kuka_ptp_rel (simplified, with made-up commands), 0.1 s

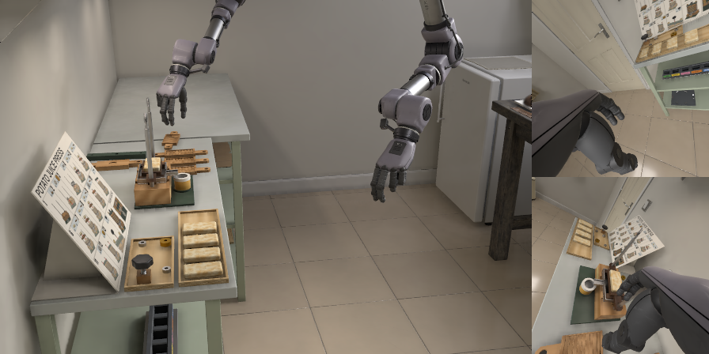R joints -46 53 112 29 -23 16, 283 -447 204, 0 0 -100, 97 23 0, 66, tips 15 6 125, 24 87 125, 5 87 125, -11 40 66, -27 38 59. L joints -31 8 108 6 -40 3, 291 310 132, 0 0 -100, -100 1 0, 60, tips 15 -9 125, 24 -84 125, 5 -84 125, -11 -40 66, -27 -37 60. Torso joints 710. Base. Camera 1613 937 757, -74 -57 -37, -60 80 -2

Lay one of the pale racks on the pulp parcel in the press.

R: PTP_REL {A1 2.34, A2 -0.87, A3 -2.75, A4 10.13, A5 -0.97, A6 -13.38}
R: GRIP(66.4)
L: PTP_REL {A1 0.03, A2 -0.09, A3 -0.01, A4 -0.02, A5 -0.01, A6 -0.05}
L: GRIP(59.1)
